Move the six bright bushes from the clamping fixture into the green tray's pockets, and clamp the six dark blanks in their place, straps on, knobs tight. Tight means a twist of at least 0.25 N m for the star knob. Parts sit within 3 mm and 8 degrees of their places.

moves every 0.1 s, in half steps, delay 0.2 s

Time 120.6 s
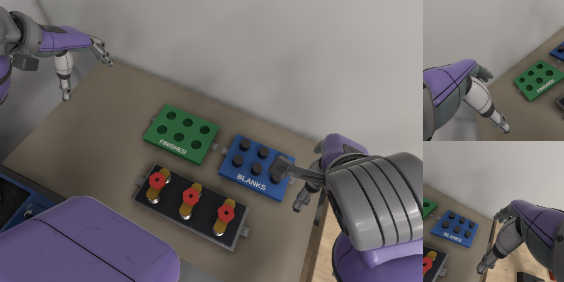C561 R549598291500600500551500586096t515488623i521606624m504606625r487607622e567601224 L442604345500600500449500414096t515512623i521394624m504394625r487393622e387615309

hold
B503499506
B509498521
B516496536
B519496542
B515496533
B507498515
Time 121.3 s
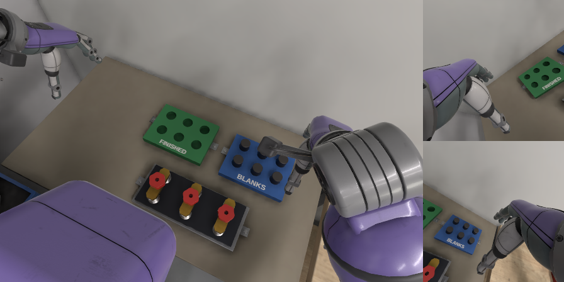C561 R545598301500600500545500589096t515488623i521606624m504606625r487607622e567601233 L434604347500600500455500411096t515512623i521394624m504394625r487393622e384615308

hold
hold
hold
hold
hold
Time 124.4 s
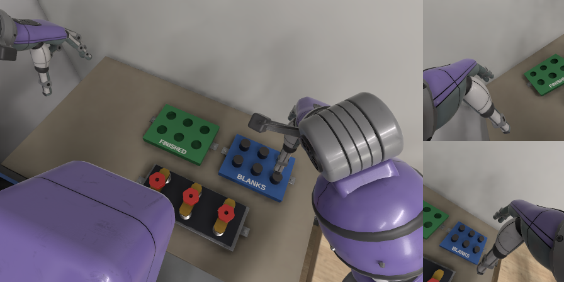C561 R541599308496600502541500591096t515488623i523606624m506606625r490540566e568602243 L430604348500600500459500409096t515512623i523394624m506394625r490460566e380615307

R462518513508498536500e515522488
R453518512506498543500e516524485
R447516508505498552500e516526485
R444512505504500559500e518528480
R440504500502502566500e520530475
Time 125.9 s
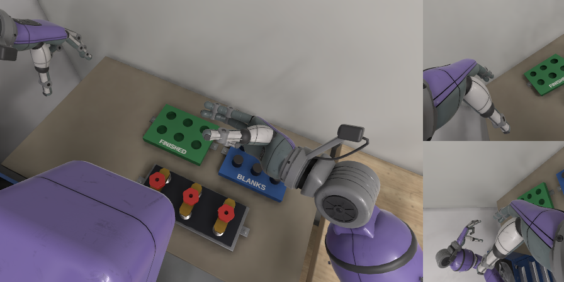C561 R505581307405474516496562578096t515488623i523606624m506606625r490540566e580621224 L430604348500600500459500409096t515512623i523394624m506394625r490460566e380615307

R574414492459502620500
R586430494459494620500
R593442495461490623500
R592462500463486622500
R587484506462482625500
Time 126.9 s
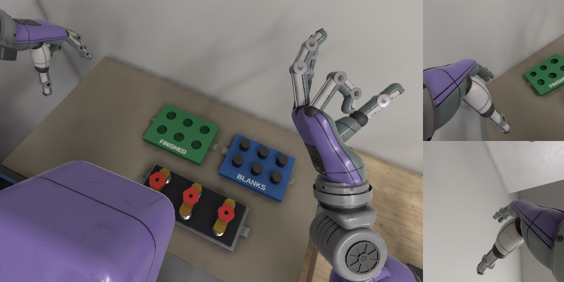C561 R549556310549455574414466537096t515488623i523606624m506606625r490540566e583621211 L430604348500600500459500409096t515512623i523394624m506394625r490460566e380615307

R484592513451492593500e497484519
R471594503451496582500e497482519
R464598491448500575500e497482519
R460594480449504566500e495482515 Le501500502
R457590468448506557500e495482515 Le501500504
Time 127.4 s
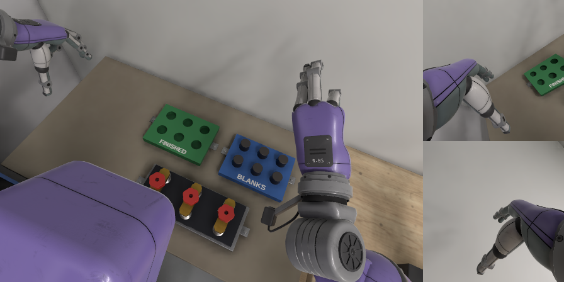C561 R548583315544540580465426557096t515488623i523606624m506606625r490540566e582617216 L430604348500600500459500409096t515512623i523394624m506394625r490460566e380615307

R460582460448510549500e493484516
R462574453451512539500e493484516
R464566448453514534500e494484513 Le497498497
R470554445457514526500e496484510
R474548446459512521500
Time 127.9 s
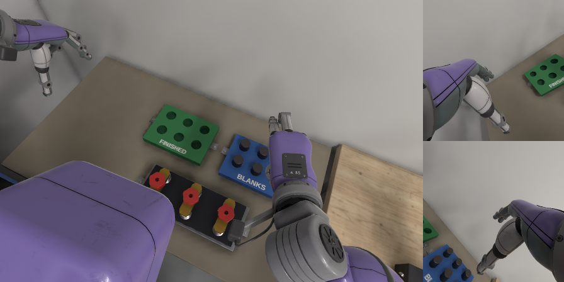C561 R536608305516587547503452588096t515488623i523606624m506606625r490540566e581613220 L430604348500600500459500409096t515512623i523394624m506394625r490460566e381616307

R480540450463512515500
R485530457470510510500
R487524462475508508500
R491518467479508506500
R494512474484506504500
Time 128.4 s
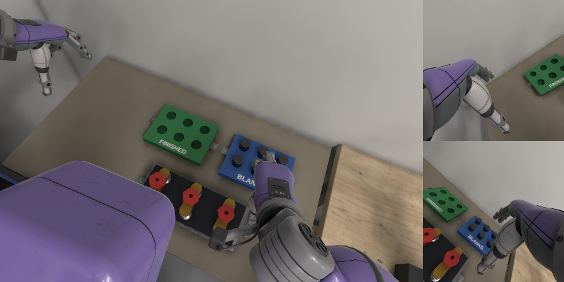C561 R530620290503599513520486597096t515488623i523606624m506606625r490540566e580610222 L430604348500600500459500409096t515512623i523394624m506394625r490460566e380615307

R496508484490504502500
R499504492494502500500
hold
hold
R496506501500504500500t500501500i500495501m500498500 L515512488500520500500t500498500i500505501m500502500e488500492
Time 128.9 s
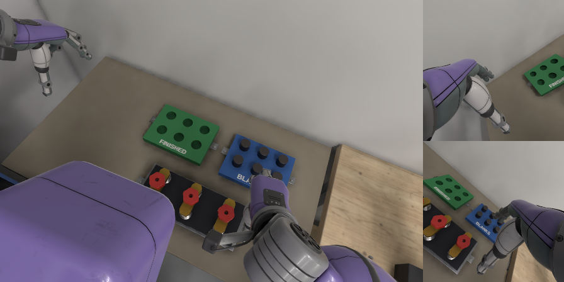C561 R528624283500600500525500597096t515488623i523606624m506606625r490540566e579609223 L430604348500600500459500409096t515512623i523394624m506394625r490460566e380615307

R493514503500510500500t500507501i500490501m500493500 L529524476500544500500t500493501i500510501m500507500e474504482
R489520504500516500500t500512501i500486501m500488500e495488509 L542536464500572500500t500488501i500514501m500512500e473510485
R485526506500520500500t500514501i501488500m500488500e492478507 L552544453500598500500t500486501i501512500m500512500e488524492
R484530509500522500500t500512500i501489500m500488500e491476510 L558548445497612499500t500488500i501511500m500512500e510532504
R484536509500522500500t500512500i500491500m500488500e489476515 L560548444497618499500t500488500i500509500m500512500
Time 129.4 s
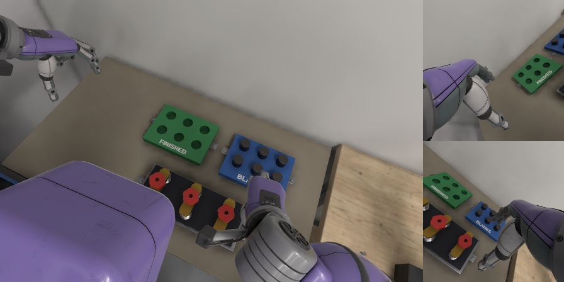C561 R527626283500600500531500595087t515495624i523595626m506599625r490540566e579608224 L435608344499600500434500425087t515505624i523405626m506401625r490460566e376616305

R482538509500524500500t500506500i500495500m500494500e487476520 L560548446499618498500t500494500i500505500m500506500
R481538507500524500500t500505500i500497500m500495500e482478526 L560550446499618498500t500495500i500503500m500505500e552520529
R481538507502524499500t500503500m500499500e482484531 L560548444497616499500t500497500m500501500e553500526
R484538509502522499500t500511499i499495499m500495499r500501498e482486531 L560548444498616501500t500490499i499505499m500505499r500500498e560486526
R489538504500522500500t500501500i500499500m500499500r501500500e482484526 L558548445500614500500t500499500i500501500m500501500r501500500e567480527
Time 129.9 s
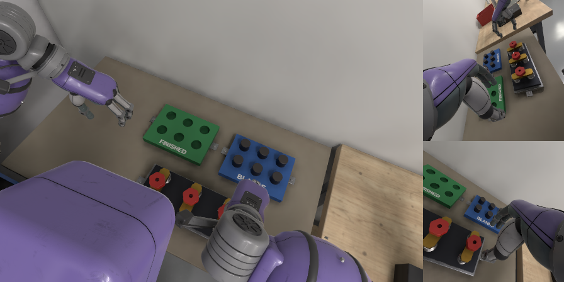C561 R522636286500600500551500586058t515510624i524582626m506584625r490540566e575602229 L451621329500600501402500521058t515490624i524418626m506416625r490460566e384624310

R493538503500524500500i500501500m501499500e482488526 L560550444500618500500i500499500m500501500r500500501e577472525
R494536502500522500500r500500501e484490524 L557546449500614500500e582462521
R496532501500522500500e482484520 L556546452498616501500e591448511
R498524501500522500500e484488519 L553552455498614501500e592440504
R500520500500522500500e486496519 L548558459499614498500e592438498
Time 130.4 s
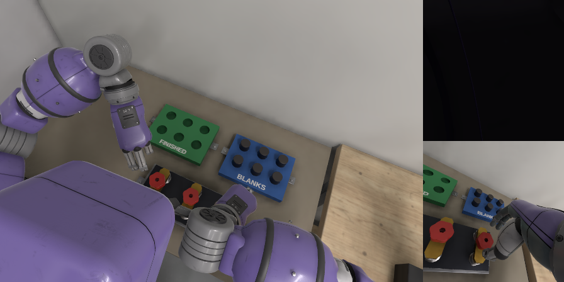C561 R519646287500600500568500573053t515513624i524581625m507582625r491540566e570598237 L466634315500600501473499596053t515487624i524419625m506418625r490460566e403617316

R502516499500516500500e490496513 L529558476499600498500e573444488
R500510500500510500500e493492505 L510550492500582500500e549454489
R498510501e494490502 L500538500500552500500e529472491
R498510501500502500500t500503500i500497500m500497500e496490500 L500528500500526500500t500497500i500503500m500503500e511488496
R500506500500502500500t500509500i500492500m500492500e496492501 L500516500502510499500t500492500i500508500m500508500e502494495
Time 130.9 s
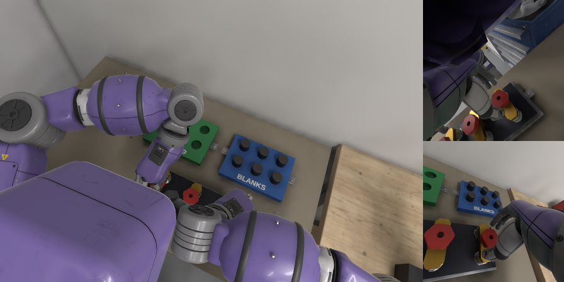C561 R519651287500600500579500561054t515512624i524581625m507582625r490540566e567596240 L476648307500600500562500578053t515487624i524419625m506418625r490460566e424603315

R500502500500504500500t500512500i500488500m500488500 L502506499501504497500t500488500i500512500m500512500e503488497
Rt500511500i500488500m500488500 L500500500500502500500t500489500i500512500m500512500
Rt500501500i500499500m500499500 Lt500499500i500501500m500501500
Rt501510498i499497499m499497498r500500498 L500500500500500500500t501490497i499504498m500502498r500500498
Rt502522494i498491497m499492496r500500497 Lt502478494i499509497m500508496r500500497
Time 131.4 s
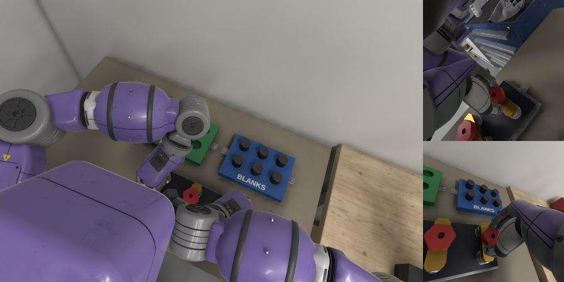C561 R519652287500600500581500559036t515521625i524572626m507572626r490540566e566594241 L476652307500600500572500570036t515479625i524428626m506428626r490460566e426600314

R500500500500492500500t503529491i498487496m499487495r500500497 L500500500500492500500t503472491i498513496m500512495
R500500500500450500500i499487497r500500497 L500498500500450500500r500500497
R500500500500406500500t502529491i499484497m500485496r500500497 L498498501500406500500t504472491i498515497m499514496r500500497e445498502
R500500500500386500500m500486496r500500497 L497498499500386500500
R500500500500386500500r500500497e555550394 L499500498500386500500r500499497e410496495
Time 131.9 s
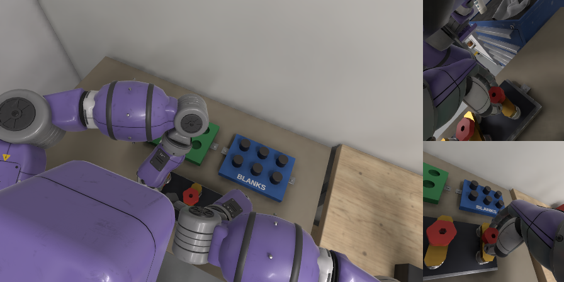C561 R519653287500600500571500570033t516523624i523571625m506571624r490541563e569596238 L476653307500600500561500579033t514477624i524429625m506429624r490460563e424601314

R500500500501390502500r500501497 L500500500499392498500e404508491
R502500499501396502500 L500500500499396498500
R502500499501400502500 L500500500499400498500t503471491m500512496r500499497
R500500500501402502500i498486496r500501498 L500500500499402498500e413512476
R501500502501404502500e501532514 L500500500500404500500
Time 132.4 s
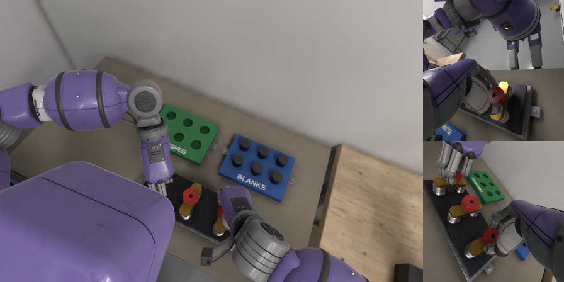C561 R519652287501600500479501598033t516523624i524570626m506571625r490541558e581608214 L476652307500600500465500594033t515478624i524429625m505430625r490459559e401601312

R501500502500402500500 L500500500500400500500r500499499
R500500500500400500500e491544558 L500500500499400498500
R500500500500404500500 L500500500499406498500
R500500500498410501500 L500500500500412500500e473478474
R500500500500414500500 L499500498500416500500e485498489
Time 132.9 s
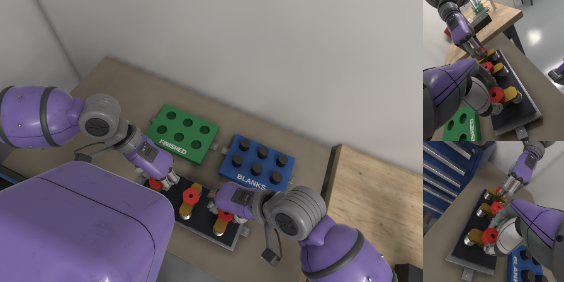C561 R519652287500600500410500543033t516523624i524570625m506571625r490542556e582617219 L476652307500600500404499529033t515477624i524429625m505430625r490457556e381599304

R500500500499416498500 L501500497500418500500e500510504
R500500500499412498500e464492572 L502500499500412500500e518516519
R500500500499408498500 L502502499500408500500e540518531
R500500500499400498500t500529490r500501500e452490575 L502502499500398500500e570510541
R500502500501386497500e446468571 L502500499500384500500
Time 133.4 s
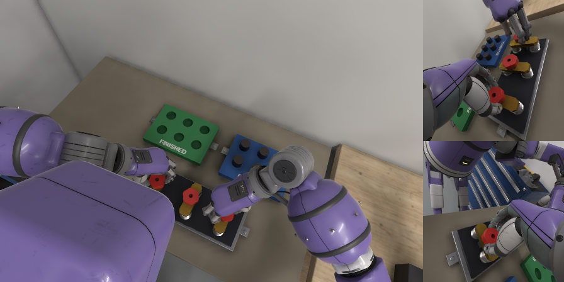C561 R519652287499600500406499465033t516523624i524570625m506571625r490542556e575620237 L476652307500600500412500453033t513477624i524429625m505430625r490457556e379599302

R497502499501380497500 L502500499500378500500
R499500498499382498500t500525492i498488497m500488496 L503500501501382502500t505475493i499513497m501510497
R500500500499414498500t500511498i499495499m500495499e456410524 L503500501501414504500t502489498i499505499m500504499
R500500500501462497500t500501500i500501500m500501500 L500500500501460502500t501500500i500499500m500499500
R500500500501490497500t500499500i500502500m500502500 L501500502499488503500t501501500i500498500
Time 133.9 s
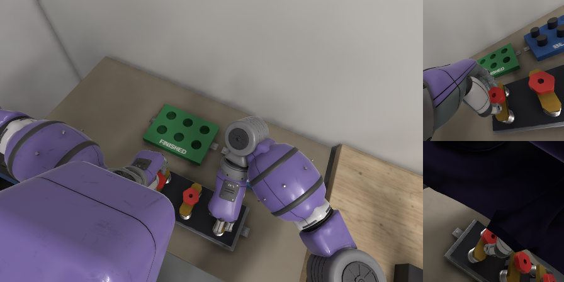C561 R519652287499600500480500402033t516522624i524570625m506570625r490543556e561612254 L476652307501600500493500400033t513478624i524430625m505430625r490457556e404593310

R500500500t499499500i500502500m500502500 Lt501501500i500498500m500499500
Rt499499500i500502500m500503500 Lt501501500i500498500m500498500
Rt499496500i500504500m500504500 Lt501503500i500496500m500495500
Rt499492500i500507500m500507500r500498504 Lt502507500i500493500m500493500r500502505
Rt499494500m500505500r500499505 Lt502506500r500501505
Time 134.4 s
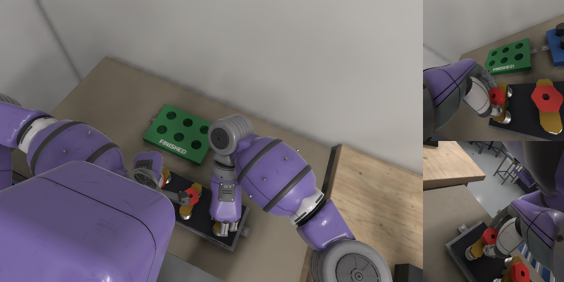C561 R519652287500600500497500400039t516519625i524573625m506573625r490543556e558605255 L476652307500600500511500401038t512481624i524427625m505428625r490457556e410592311

Rt500497500r500499505 Lt502503500i500497500m501497500r500501505
Rt500501500r500499505 Lt501500500r500501505
R500500500500526500500t500501500r500499505e506480487 L499500498500526500500r500501505
R500500500500574500500r500499504e520474470 L499502498500574500500
R498500501500608500500 L497502497500608500500
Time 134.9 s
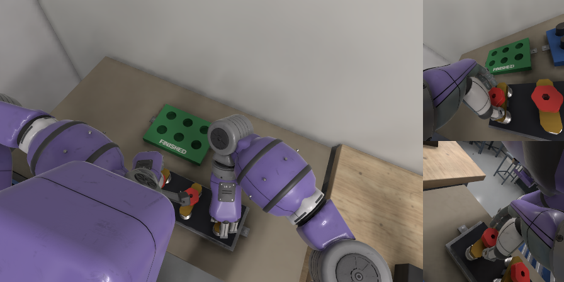C561 R519652287500600500497500400052t515513625i524579625m506580625r490541562e558605255 L476652307500600500511500401051t515487624i524420625m506421625r490459562e410592311

R498500501500618500500 L497500499500618500500e371550478
R500500500501614502500 L500500500499614498500
R502498499501604502500 L500498500499606498500
R502500499501598502500e544498420 L500498500499598498500
R502500499501598502500 L501500502499598498500
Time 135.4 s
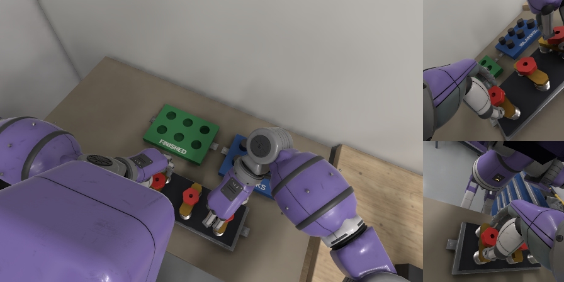C561 R519652287501600500421501439051t515514625i524579625m506580625r490540566e569602241 L476653306499600500430499428051t515486624i524420625m506421625r490460566e385602307

R502500499501598502500 L501500502499598498500
R502500499501598502500 L500500500497596499500e516546517
R500500500501598502500 L500500500497598499500
R499498498501598502500e503466432 L500502500499600498500
R499498498503592501500 L501500502500594500500
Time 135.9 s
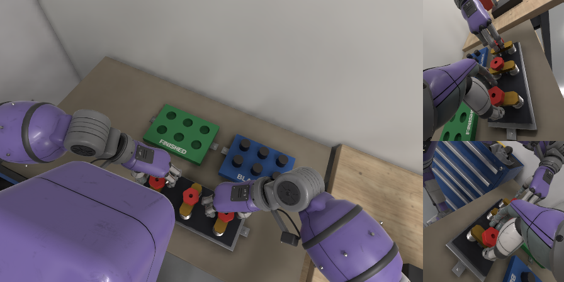C561 R519652287501600500403501525051t515514625i524579625m506580625r490540566e578601220 L476652306499600501401499510051t515486624i524420625m506420625r490460566e379613306

R499498498502586499500e497478467 L500500500500586500500
R497500499500580500500e503502490 L500502500500582500500
R500502500500582500500e506516509 L501502502501582502500
R500500500500586500500e503518529 L502502499501586502500
R500500500502590499500e496518555 L502500499501590502500e584494516
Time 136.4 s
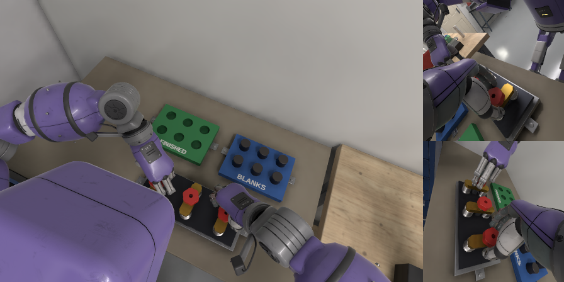C561 R519652287500600499453501588051t515514625i524579625m506580625r490540566e578595209 L475652306501600500441501581051t515486624i524420625m506420625r490460566e394618313

R499500503502604499500e484516590 L500500500501602502500
R499500503500616500500 L501502502503616501500e592466504
R499500503500622500500 L501502502503620501500e585428492
R498498501499608498500t500504500i499496500m500496500e429450597 L500498500503608503500t500496500i500504500m500503500e569412483
R499498498499564498500t500510500i499490500m500491500 L498498501503564503500t500490500i500510500m500509500e537440485
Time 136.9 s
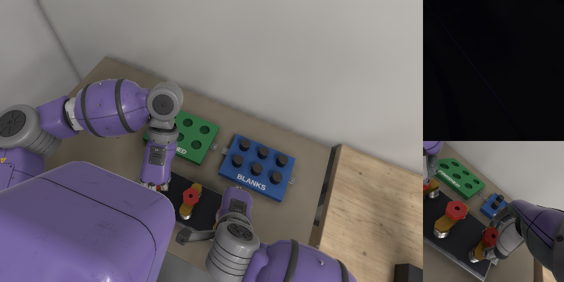C561 R519652287499600500540501592051t515514625i524579625m506580625r490540566e575598227 L476653307501600499528500596051t515486624i524420625m506420625r490460566e416616317

R499500498499512498500t500512500i500488500m500488500 L498500501501512502500t500488500i500512500m500512500e509462490
R500502500499448498500t500511500i500490500m500489500 L500500500500446500500t500489500i500510500m500511500e468478495
R497502499498400501500t500506498i500497499m500499499r500500499 L500500500502400499500t500499500i500501500m499500500
R499502498498382501500t502518495i499493498m500495497r500500497e567552394 L500500500502382499500t503488497i498506498m500504498r500500499
R499502498500382500500t503528491i498487496m500489495 L498500501500382500500t504476493i498512496m500509496r500500497
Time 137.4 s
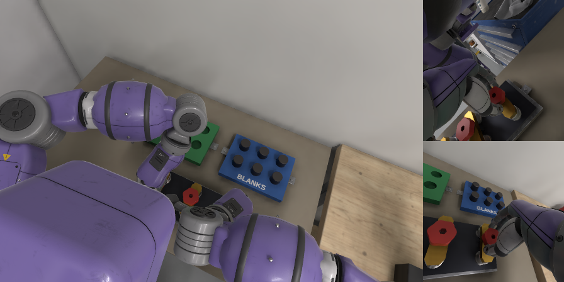C561 R519652287500600500569500572035t515521625i524571626m506571626r490540566e568593236 L476653307500600499559500581035t514479625i525429626m507430626r490460566e423601314

R499500498502392499500r500500497 L498498501498392501500t505470490i498515495m500513495
R500500500501398502500t502529491i498484496m500485496r500500497e524540441 L498498501498398501500r500500497e411498482
R498500501501406502500 L497498499499404498500t507470491i498517496m499514495r500500497
R498500501501406502500r500500497 L497498499499404498500
R498500501500406500500e504540520 L497498499499406498500r500499497
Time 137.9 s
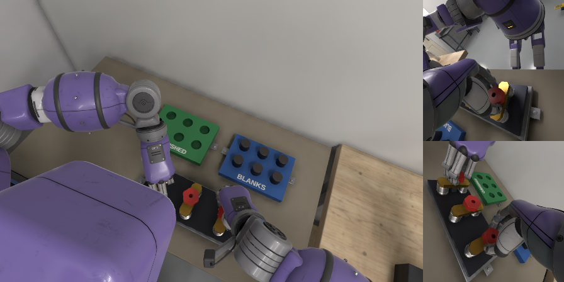C561 R519652287501600499474501597033t516523624i524571625m505571625r490540562e581605213 L476653307499600500462499593032t513478624i524430625m506430625r490459563e400602313

R500500500500402500500t502530490r500501497e500552543 L497498499500402500500
R500500500500400500500 L497498497500398500500
R500500500500404500500 L497498497499404498500i497517495r500499497
R498500501500412500500m501487495r500501498 L497498497499412498500e470480473
R498500501500416500500 L498498494500416500500e485496489
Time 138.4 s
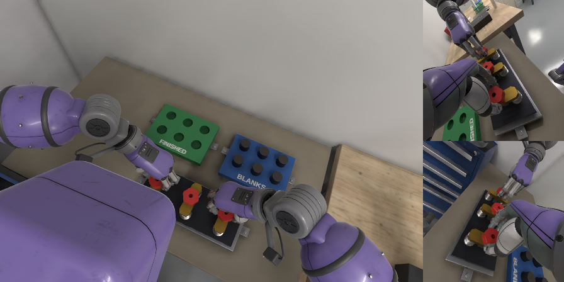C561 R519652287500600500409500542033t516523624i525570625m505570625r490541558e582616219 L476653307499600500404499528032t513478624i525430626m506431625r490458559e382598304

R498500501499414498500 L498498494502416499500e500514504
R498500501499410498500e463494575 L499498496502412499500t508470490r500499499e516520519
R498500501501410497500 L500498496500410500500e540516531
R499502498501398497500e450490576 L500498496500398500500e575514543
R500502500501386497500e443472574 L500498496502386499500
